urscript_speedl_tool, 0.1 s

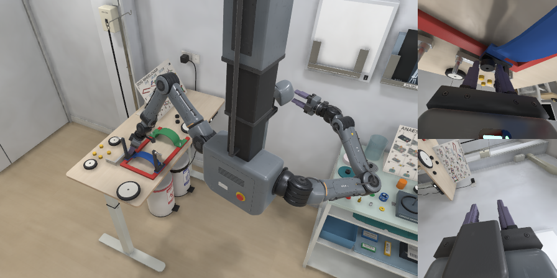R 447 893 1354, -71 -6 70, 6 -100 -3, 44. L -480 1291 1381, -50 87 5, -10 0 -99, 37. Base. Camera 2228, 0 66 75, 100 1 0

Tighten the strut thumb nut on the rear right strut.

speedl(in_tool([0.000, 0.000, 0.000, 0.00, 0.00, 0.00]), a=5) # right
rq_move(135) # right
speedl(in_tool([0.004, 0.002, -0.002, -0.55, 0.00, -0.97]), a=5) # left
rq_move(155) # left
set_base([0.000, 0.000, 0.00])
